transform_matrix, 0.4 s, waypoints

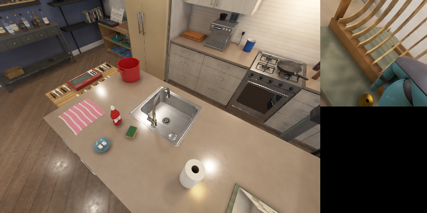R 967 4 960, 5 2 -100, 94 34 6, 15, tips 15 24 122, 15 71 123, 6 36 87, -9 31 78, -18 32 70. Base. Camera 1402 -955 1932, -52 -38 -76, -61 79 2
matrix: -0.342 0.938 0.052 0.967 0.940 0.341 0.021 0.004 0.002 0.056 -0.998 0.960; gripper: 0.015; thumb: 0.015 0.024 0.122; index: 0.015 0.071 0.123; middle: 0.006 0.036 0.087; ring: -0.009 0.031 0.078; little: -0.018 0.032 0.070
base: 0.000 0.000 0.000

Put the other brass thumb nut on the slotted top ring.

matrix: -0.343 0.938 0.054 0.968 0.939 0.342 0.019 0.005 -0.001 0.057 -0.998 0.957; thumb: 0.015 0.023 0.122; index: 0.015 0.071 0.124; middle: 0.006 0.036 0.088; little: -0.018 0.032 0.071
